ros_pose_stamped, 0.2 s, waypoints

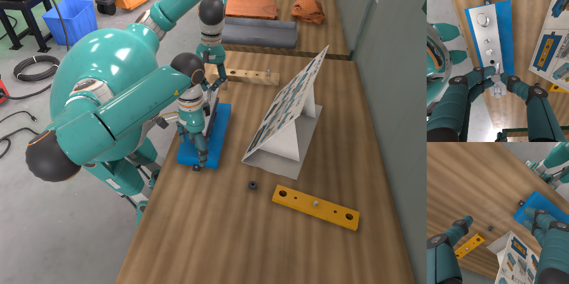R 380 -298 213, 0 0 -100, -61 79 0, 86, tips 0 -52 145, 12 51 147, -12 51 147. L 363 -28 224, -3 -4 -100, 98 -18 -2, 7, tips 0 12 145, 12 -12 146, -12 -12 146. Base. Camera 546 -815 784, -15 69 -71, 98 21 -1
right_pose: {position: {x: 0.3795, y: -0.2979, z: 0.2132}, orientation: {x: -0.322, y: 0.947, z: -0.001, w: 0.001}}
right_gripper: {position: 0.0860}
right_thumb: {thumb_x: 0.0000, thumb_y: -0.0522, thumb_z: 0.1453}
right_index: {index_x: 0.0115, index_y: 0.0509, index_z: 0.1466}
right_middle: {middle_x: -0.0115, middle_y: 0.0510, middle_z: 0.1466}
left_pose: {position: {x: 0.3628, y: -0.0279, z: 0.2237}, orientation: {x: 0.768, y: 0.640, z: -0.026, w: 0.007}}
left_gripper: {position: 0.0069}
left_thumb: {thumb_x: 0.0000, thumb_y: 0.0121, thumb_z: 0.1447}
left_index: {index_x: 0.0115, index_y: -0.0117, index_z: 0.1463}
left_middle: {middle_x: -0.0115, middle_y: -0.0121, middle_z: 0.1464}
base: {forward: 0.0000, left: 0.0000, turn_left: 0.000}

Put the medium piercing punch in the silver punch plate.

right_pose: {position: {x: 0.3794, y: -0.2978, z: 0.2136}, orientation: {x: -0.322, y: 0.947, z: -0.001, w: 0.002}}
right_gripper: {position: 0.0865}
right_thumb: {thumb_x: 0.0000, thumb_y: -0.0524, thumb_z: 0.1453}
right_index: {index_x: 0.0115, index_y: 0.0512, index_z: 0.1466}
right_middle: {middle_x: -0.0115, middle_y: 0.0513, middle_z: 0.1465}
left_pose: {position: {x: 0.3621, y: -0.0307, z: 0.2159}, orientation: {x: 0.768, y: 0.640, z: -0.029, w: 0.007}}
left_gripper: {position: 0.0000}
left_thumb: {thumb_x: 0.0000, thumb_y: 0.0045, thumb_z: 0.1415}
left_index: {index_x: 0.0115, index_y: -0.0059, index_z: 0.1443}
left_middle: {middle_x: -0.0115, middle_y: -0.0064, middle_z: 0.1443}
base: {forward: 0.0001, left: 0.0001, turn_left: 0.000}
